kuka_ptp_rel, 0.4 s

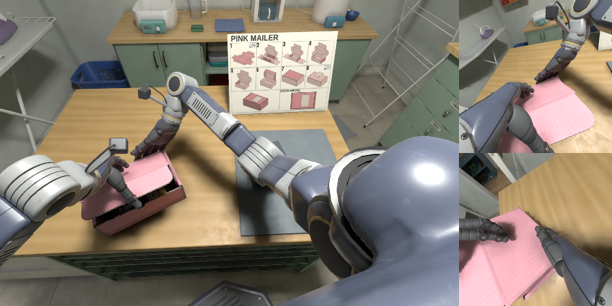R joints 11 55 -30 48 67 -104 11, 508 -52 956, -78 38 -50, 62 53 -57, 32, tips 55 104 75, 27 146 93, 4 156 100, -18 146 96, -40 124 83. L joints 33 65 -78 114 43 -86 78, 450 25 1013, -8 -30 -95, -100 -1 8, 96, tips 15 24 118, 21 -110 122, 4 -110 123, -13 -111 119, -28 -109 99. Torso joints 618. Base. Head -32 52. Camera 97 -39 1472, 52 -33 -79, -53 -85 0

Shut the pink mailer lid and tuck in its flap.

R: PTP_REL {A1 0.01, A2 -0.19, A3 -0.01, A4 0.44, A5 -0.03, A6 -0.01, A7 0.25}
R: GRIP(12.5)
R: SET_index({index_x -0.2, index_y -3.6, index_z 2.9})
R: SET_middle({middle_x -0.1, middle_y -1.2, middle_z 1.1})
R: SET_ring({ring_x 0.9, ring_y -1.0, ring_z 0.9})
R: SET_little({little_x -0.5, little_y -0.8, little_z 3.1})
L: PTP_REL {A1 0.17, A2 -0.10, A3 -0.05, A4 -0.04, A5 -0.07, A6 0.17, A7 -0.16}
